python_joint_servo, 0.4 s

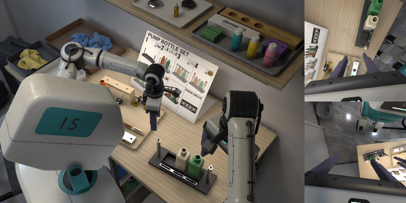R joints 141 33 -100 80 131 -115 52, 396 -194 469, 0 0 -100, 0 100 0, 128. L joints 115 46 -111 102 -73 84 7, 461 229 188, 0 -1 -100, -70 -72 0, 62. Torso joints 375. Base. Camera 16 -464 1226, 35 57 -74, 84 -54 -1
right.servo_j([2.467, 0.584, -1.740, 1.397, 2.279, -2.011, 0.914])
right.gripper.move(0.128)
left.servo_j([2.009, 0.807, -1.937, 1.772, -1.281, 1.471, 0.124])
left.gripper.move(0.062)
torso.move(0.375)
base.move(0.000, 0.000, 0.000)

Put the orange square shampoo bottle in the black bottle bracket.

right.servo_j([2.467, 0.585, -1.740, 1.399, 2.278, -2.010, 0.915])
left.servo_j([2.070, 1.113, -1.983, 1.789, -1.351, 1.571, 0.158])
left.gripper.move(0.067)
